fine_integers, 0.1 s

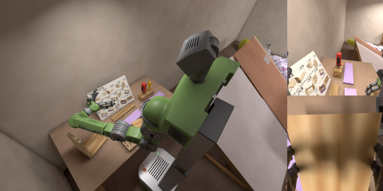R 304 -57 75, 8 5 -100, -96 28 -6, 126, tips 18 -76 145, 18 74 145, -18 75 146, -18 -76 145. L 556 144 412, 11 -99 1, -99 -11 0, 126, tips 18 88 138, 18 -88 138, -18 -88 138, -18 88 137. Base. Camera -72 484 1158, 42 -53 -74, -76 -65 3
30399,-5717,7521,-18247,24373,-90,12610,1834,-7602,14469,1842,7444,14535,-1842,7479,14566,-1842,-7575,14516,55648,14415,41171,12854,-11493,12943,12610,1819,8797,13760,1842,-8784,13773,-1842,-8807,13776,-1842,8756,13736,0,0,0

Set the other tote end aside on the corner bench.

29999,-5895,4931,-20661,23522,-74,11963,1887,-5280,15021,1842,3044,15134,-1842,3010,15224,-1842,-2920,15200,55666,14430,41160,12852,-11490,12942,12610,1819,8791,13764,1842,-8852,13734,-1842,-8811,13751,-1842,8814,13723,9,9,-1
